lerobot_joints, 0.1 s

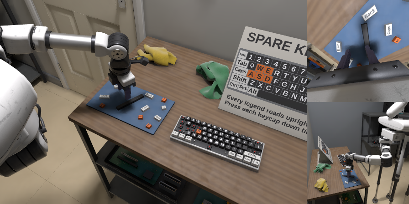R joints -62 97 99 123 94 82 -31, 656 34 870, 5 9 -100, -49 -87 -10, 45. Torso joints 647. Base. Camera 131 -406 1571, 56 34 -75, 46 -88 -5
{"j1.pos": -62.3, "j2.pos": 96.5, "j3.pos": 99.3, "j4.pos": 122.6, "j5.pos": 94.4, "j6.pos": 81.7, "j7.pos": -31.4, "grip.pos": 41, "t1.pos": 647.0, "forward.pos": 0.0, "left.pos": 0.0, "turn_left.pos": 0.0}

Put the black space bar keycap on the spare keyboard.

{"j1.pos": -62.3, "j2.pos": 93.9, "j3.pos": 98.1, "j4.pos": 122.3, "j5.pos": 91.5, "j6.pos": 81.5, "j7.pos": -30.7, "grip.pos": 24, "t1.pos": 644.7, "forward.pos": 0.0, "left.pos": 0.0, "turn_left.pos": 0.0}
